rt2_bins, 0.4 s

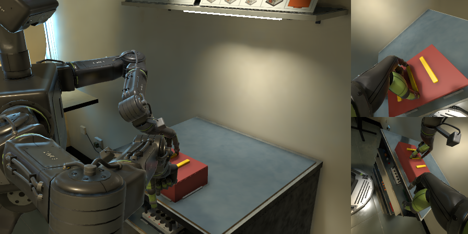R 321 -144 105, 1 0 -100, 37 93 1, 24, tips 15 20 124, 15 74 125, 7 44 74, -10 40 66, -22 39 60. L 395 85 89, 1 -2 -100, -87 -50 0, 59, tips 15 2 124, 14 -98 125, 7 -45 63, -10 -43 56, -22 -42 51. Base. Camera 202 -884 640, 21 90 -38, 97 -24 -2

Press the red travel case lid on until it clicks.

0 128 128 128 128 128 128 193 128 128 128 128 128 128 128 128 128 128 128 128 128 128 128 128 128 133 128 128 128 140 128 128 128 128 128 128 128 128 128 128 128 128 128 128 128 128 128 128
